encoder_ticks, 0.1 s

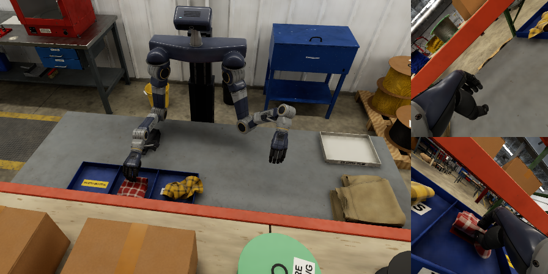R joints 37 12 -33 92 11 -36 -5, 600 -249 51, 49 -1 -87, 87 -1 49, 1, tips 15 43 122, 21 59 125, 5 59 125, -13 55 122, -27 57 109. L joints 42 34 10 97 35 -103 -46, 459 445 156, 16 -3 -99, -97 20 -16, 40, tips 15 -20 125, 21 -75 126, 4 -75 125, -13 -75 122, -28 -77 110. Torso joints 591. Base. Camera 1391 246 1183, -71 -11 -70, -13 99 -2
2471,2182,1677,3099,2172,1638,1996,1,15,43,122,21,59,125,5,59,125,-13,55,122,-27,57,109,2522,2438,2166,3152,2451,873,1523,40,15,-20,125,21,-75,126,4,-75,125,-13,-75,122,-28,-77,110,591,0,0,2048

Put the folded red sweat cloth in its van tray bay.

2475,2172,1677,3104,2174,1630,1989,0,17,57,116,20,50,121,5,54,123,-13,55,122,-27,57,109,2522,2438,2166,3152,2451,873,1523,40,15,-19,125,21,-75,126,4,-75,125,-13,-74,122,-28,-76,109,591,0,0,2048
